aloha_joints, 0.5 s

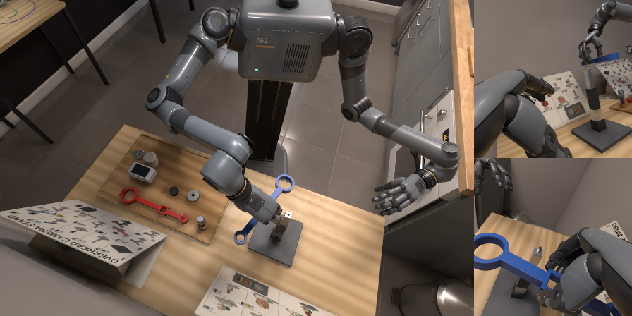R joints 54 41 -39 96 81 -73 1, 601 -26 299, -19 13 -97, 56 83 0, 28, tips 18 22 123, 25 67 125, 6 66 124, -14 43 56. L joints 7 19 39 95 93 -96 -43, 495 354 208, 15 -73 -67, -68 41 -60, 96, tips 17 13 122, 29 -106 123, 6 -107 125, -18 -107 121. Torso joints 748. Base. Camera 842 -93 976, -51 -3 -86, -8 100 1
[0.116, 0.330, 0.677, 1.652, 1.628, -1.679, -0.753, 1.00, 0.017, 0.013, 0.122, 0.029, -0.106, 0.123, 0.006, -0.107, 0.125, -0.018, -0.107, 0.121, 0.949, 0.710, -0.680, 1.681, 1.406, -1.269, 0.025, 0.29, 0.018, 0.022, 0.123, 0.025, 0.067, 0.125, 0.006, 0.066, 0.124, -0.014, 0.043, 0.056, 0.748, 0.000, 0.000, 0.000]

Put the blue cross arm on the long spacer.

[0.115, 0.328, 0.676, 1.656, 1.628, -1.679, -0.751, 1.00, 0.017, 0.013, 0.122, 0.029, -0.106, 0.123, 0.006, -0.107, 0.125, -0.018, -0.107, 0.121, 1.130, 0.500, -0.722, 1.427, 1.508, -1.347, -0.206, 0.14, 0.021, 0.049, 0.115, 0.024, 0.053, 0.120, 0.006, 0.054, 0.118, -0.013, 0.043, 0.056, 0.748, 0.000, 0.000, 0.000]
